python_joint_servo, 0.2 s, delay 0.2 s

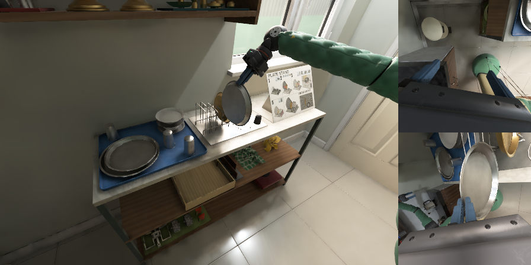R joints 97 63 -86 97 -46 84 22, 748 -322 321, -16 65 -74, 18 -72 -67, 5. L joints 92 97 -68 132 -74 107 -143, 443 528 310, 0 0 -100, 0 -100 0, 110. Torso joints 638. Base. Camera 143 -17 570, 77 -17 -62, -21 -98 0
right.servo_j([1.699, 1.095, -1.495, 1.686, -0.807, 1.466, 0.383])
right.gripper.move(0.005)
left.servo_j([1.597, 1.696, -1.184, 2.298, -1.293, 1.875, -2.497])
left.gripper.move(0.110)
torso.move(0.638)
base.move(0.000, 0.000, 0.000)

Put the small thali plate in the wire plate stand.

right.servo_j([1.673, 1.049, -1.497, 1.623, -0.816, 1.462, 0.354])
right.gripper.move(0.000)
